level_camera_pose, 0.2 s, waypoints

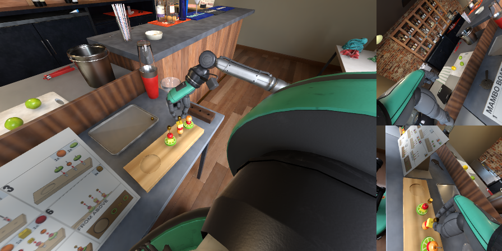R -25 367 383, 3 100 -7, -98 2 -20, 3, tips 14 33 125, 16 58 126, 7 44 65, -10 42 58, -21 41 52. L -514 55 -146, -31 93 18, 41 31 -86, 96, tips 15 12 123, 21 -106 124, 4 -106 125, -13 -107 122, -28 -104 102. Base. Head -43 46. Camera 508, 2 74 67, 100 -3 0
R494592346503600493402502480003t500500500i500500500m500500500r500500500l500500500 L371514213469593518541531414096t500500500i500500500m500500500r500500500l500500500 B500500500 E500500

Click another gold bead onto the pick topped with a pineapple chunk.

R494592346503600493402502479000t501508497i501493498
